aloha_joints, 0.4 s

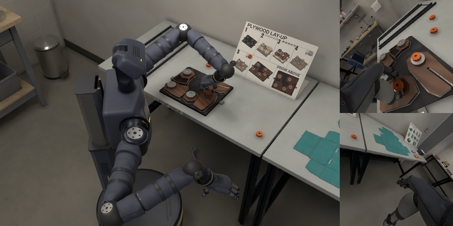R joints 83 107 -68 131 -95 67 -153, 382 -419 155, 0 0 -100, 100 0 0, 96, tips 15 -12 123, 21 106 124, 4 106 125, -13 107 122, -28 104 102. L joints 107 37 -116 98 111 -109 -165, 451 255 65, 0 0 -100, 76 -65 0, 24, tips 16 -26 124, 24 -65 126, 6 -66 125, -10 -42 56, -22 -41 51. Torso joints 624. Base. Camera 182 -1124 1351, 3 69 -72, 100 -8 -4
[1.861, 0.653, -2.017, 1.702, 1.936, -1.906, -2.875, 0.26, 0.016, -0.026, 0.124, 0.024, -0.065, 0.126, 0.006, -0.066, 0.125, -0.010, -0.042, 0.056, -0.022, -0.041, 0.051, 1.442, 1.866, -1.183, 2.281, -1.650, 1.163, -2.667, 1.00, 0.015, -0.012, 0.123, 0.021, 0.106, 0.124, 0.004, 0.106, 0.125, -0.013, 0.107, 0.122, -0.028, 0.104, 0.102, 0.624, 0.000, 0.000, 0.000]

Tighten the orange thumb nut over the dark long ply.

[1.840, 0.707, -2.016, 1.574, 2.161, -1.831, -2.499, 0.35, 0.016, -0.021, 0.124, 0.024, -0.071, 0.126, 0.006, -0.071, 0.125, -0.011, -0.042, 0.057, -0.021, -0.041, 0.051, 1.442, 1.866, -1.182, 2.283, -1.652, 1.164, -2.665, 1.00, 0.015, -0.012, 0.123, 0.021, 0.106, 0.124, 0.004, 0.106, 0.125, -0.013, 0.107, 0.122, -0.028, 0.104, 0.102, 0.625, 0.000, 0.000, 0.000]
